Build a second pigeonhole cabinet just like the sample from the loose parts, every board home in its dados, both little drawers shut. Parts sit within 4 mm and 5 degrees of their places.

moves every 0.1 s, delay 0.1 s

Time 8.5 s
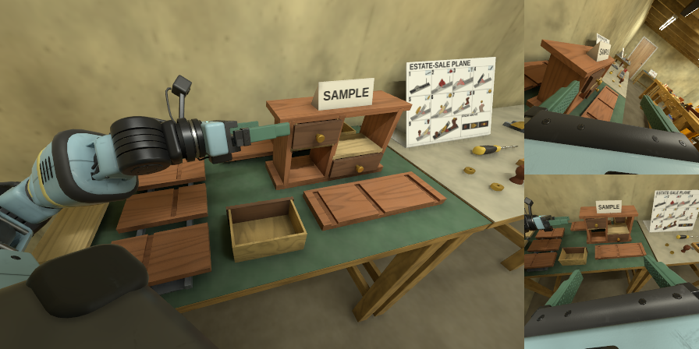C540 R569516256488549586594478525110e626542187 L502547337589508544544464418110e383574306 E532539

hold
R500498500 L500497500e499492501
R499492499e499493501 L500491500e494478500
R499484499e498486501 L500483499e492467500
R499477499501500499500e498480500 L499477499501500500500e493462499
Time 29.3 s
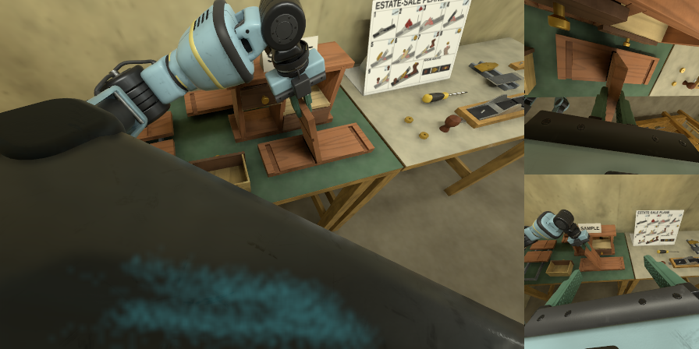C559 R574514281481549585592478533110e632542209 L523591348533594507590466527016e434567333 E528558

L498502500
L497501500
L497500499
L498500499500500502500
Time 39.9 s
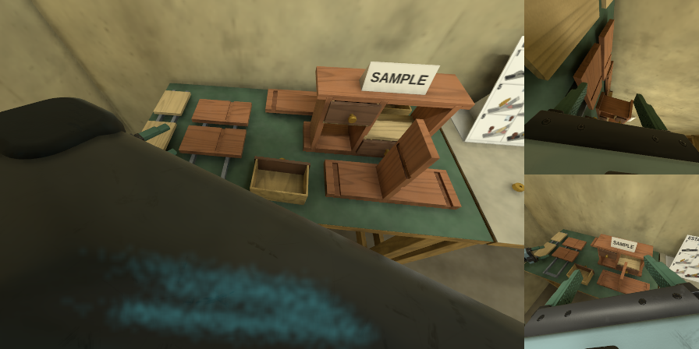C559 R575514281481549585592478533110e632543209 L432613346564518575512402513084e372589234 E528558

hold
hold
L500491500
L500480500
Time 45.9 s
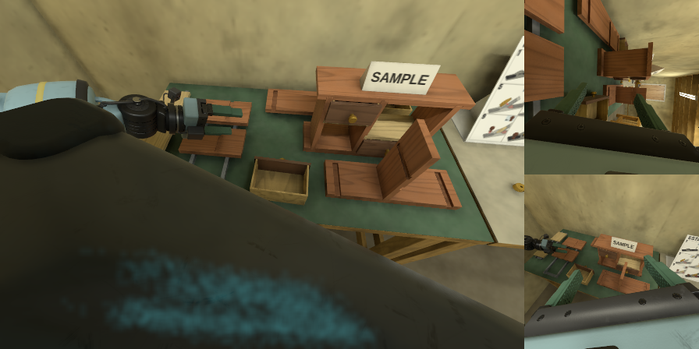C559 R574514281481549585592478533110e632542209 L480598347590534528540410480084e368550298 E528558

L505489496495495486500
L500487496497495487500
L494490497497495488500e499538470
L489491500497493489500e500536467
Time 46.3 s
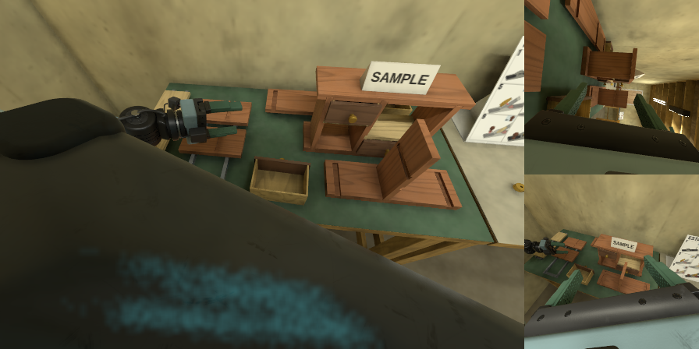C559 R574514281481549585592478533110e632542209 L482593345593517533522403489084e367566289 E528558

L485493502497492491500e501531466
L481495503497492492500e501526466
L477497504497491494500e502523465
L474499504498490495500e502520464
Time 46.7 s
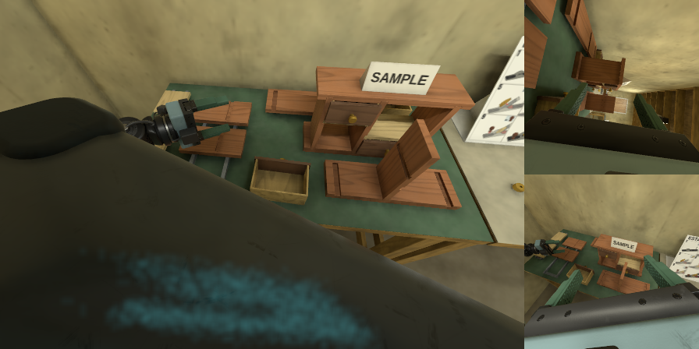C559 R574514281481549585592478533110e632542209 L475590346590507543510401496084e367580275 E528558

L473499504498490496500e503516465
L471502503498490497500e503513466
L470503502498489498500e503509466
L469505502497489499500e504508467
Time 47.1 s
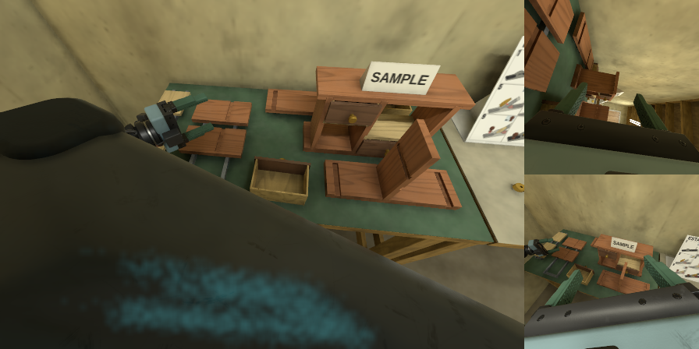C559 R574514281481549585592478533110e632542209 L463590348582505556506400500084e368586259 E528558

L470503501498490499500e505506470
L470505500498491500500e505505471
L472504499498491501500e504502474
L473504499498491501500e504501476
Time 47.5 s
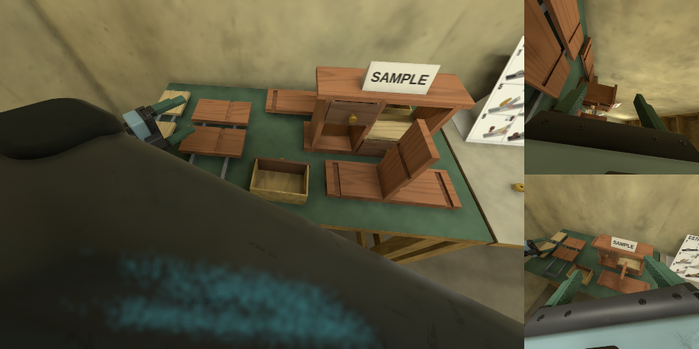C559 R574514281481549585592478533110e632542209 L449592348573506568505400504084e370589246 E528558

L475505498498492501500e504500478
L476504498498493501500e504499480
L478504497499493501500e505499482
L481504497499494501500e504499484
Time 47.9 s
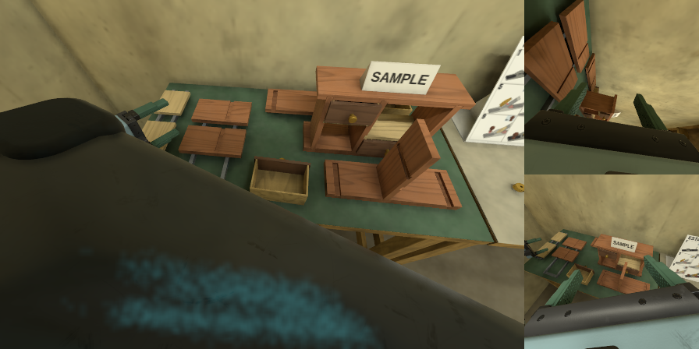C559 R574514281481549585592478533110e632542209 L439594347565510576506400507084e372589236 E528558

L485503498499495501500e503499488
L488501498499496501500e502498491
L490501498499497501500
L494501499
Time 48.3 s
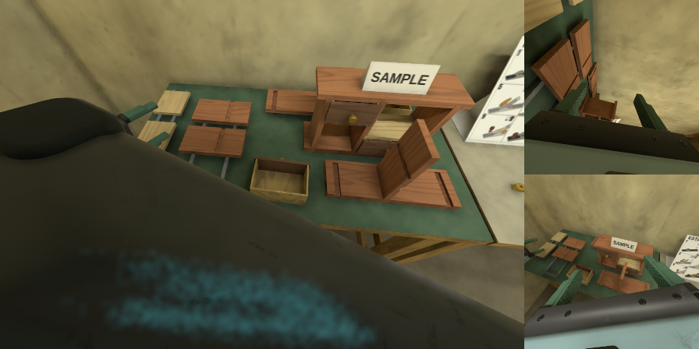C559 R574514281481549585592478533110e632542209 L432595346559512580507401509084e373589230 E528558

L497501500
hold
L500500500
hold
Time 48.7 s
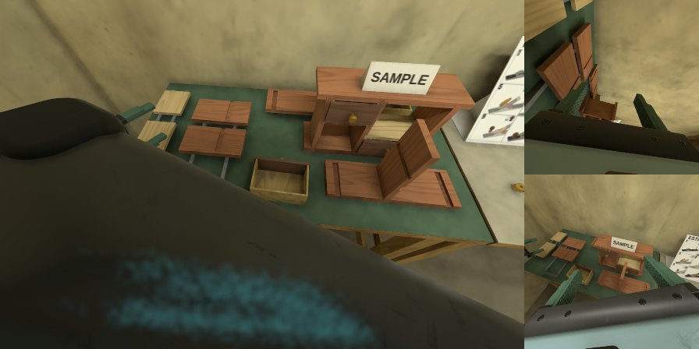C559 R574514281481549585592478533110e632542209 L431595346558512580507401510084e374589229 E528558

hold
L499513500
L499527499
L499539497
L499545495
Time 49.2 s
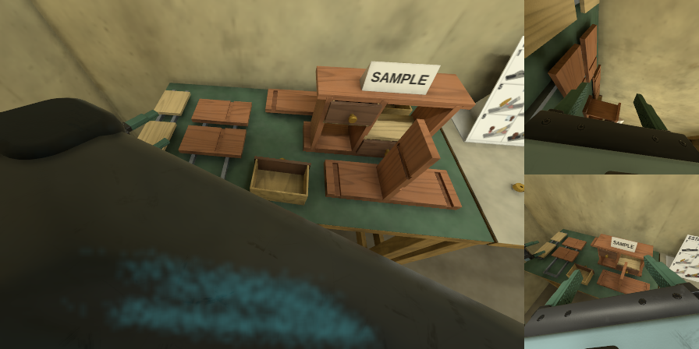C559 R574514281481549585592478533110e632542209 L431603346559512580507401509084e378594227 E528558

L500539496
L500528497
L500516499
hold
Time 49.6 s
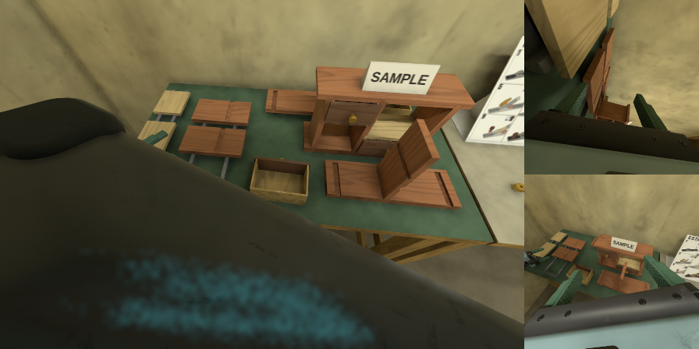C559 R574514281481549585592478533110e632542209 L431618344558512580507401509084e392605223 E528558

hold
hold
hold
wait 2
L505506503499500500500
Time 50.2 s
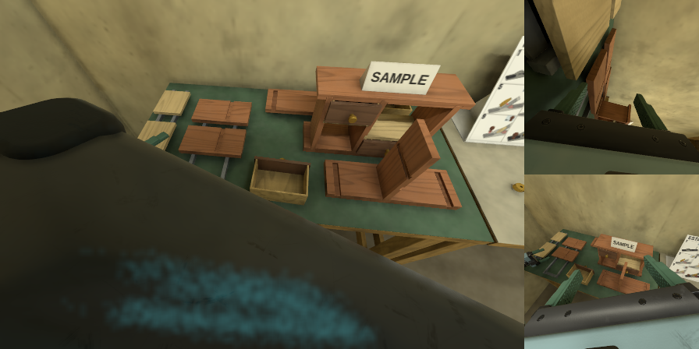C559 R574514281481549585592478533110e632542209 L431618344559512580507401509084e392605223 E528558

L510512507
L512511511499501500500
L511507513
L509503512
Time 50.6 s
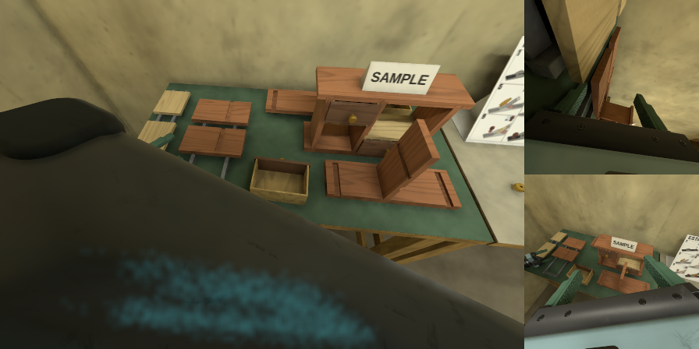C559 R574514281481549585592478533110e632542209 L434621347559513580507401510084e393607227 E528558

L508502511
L507501510
L507501509
L506501508
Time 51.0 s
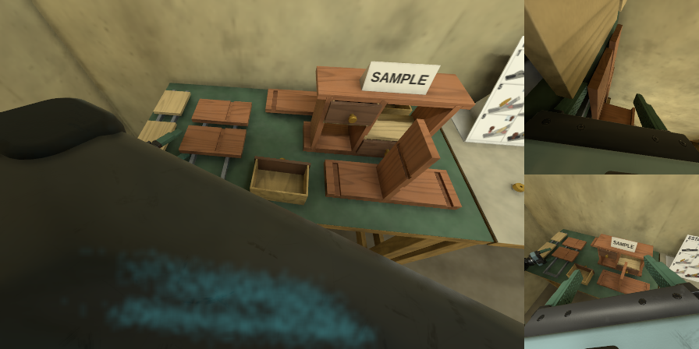C559 R574514281481549585592478533110e632542209 L438622352559513579508401511083e391608233 E528558

L506501507e502504507
L503501505
hold
hold
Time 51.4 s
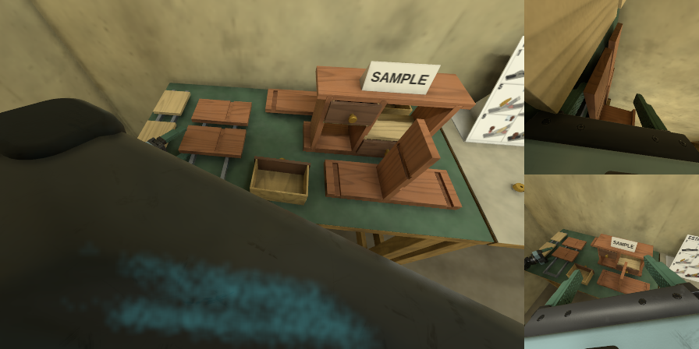C559 R574514281481549585592478533110e632542209 L440622354559513579508401511083e391609236 E528558

L501501501501500500460
L501501501501500500460
L500501501500500500460
L500499500500500500460
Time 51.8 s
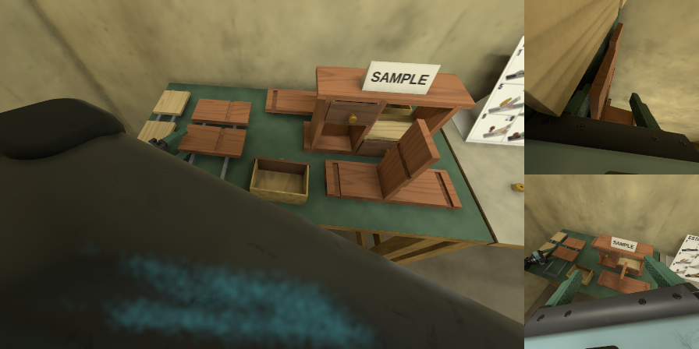C559 R574514281481549585592478533110e632542209 L440623354559513579508401511060e391609235 E528558

L500499500500500500460
L500499500500500500461
hold
hold
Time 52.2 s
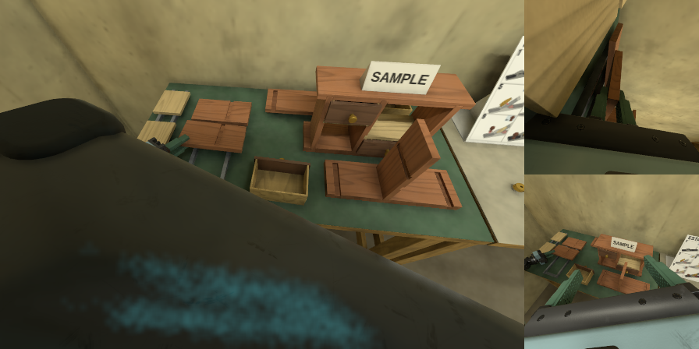C559 R574514281481549585592478533110e632542209 L440622354559514579508401511016e391609236 E528558

L500497499
L499488498
L498477497
L497473497
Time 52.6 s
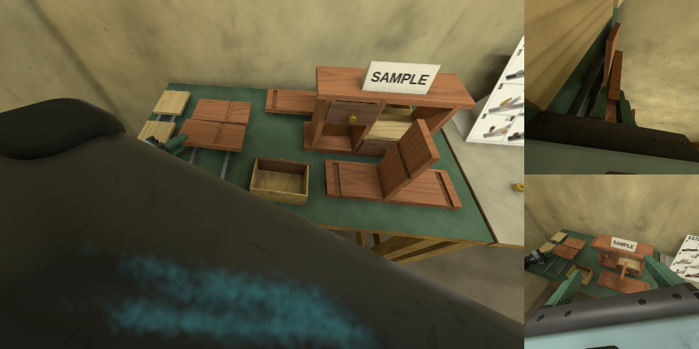C559 R574514281481549585592478533110e632542209 L439619354559514579509401511015e388607236 E528558

L498476497501500499500
L499485498
hold
hold
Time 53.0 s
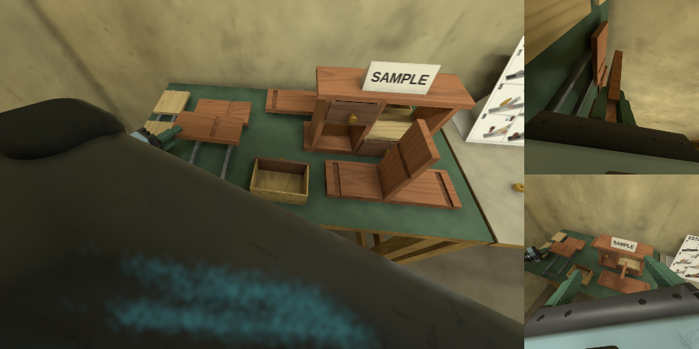C559 R574514281481549585592478533110e632542209 L438611353559514579508401511015e381600236 E528558

hold
L500499500500500499500
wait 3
R498500507502495497493 L511494499500503497500
R496499515504490494483 L523487498498507495500
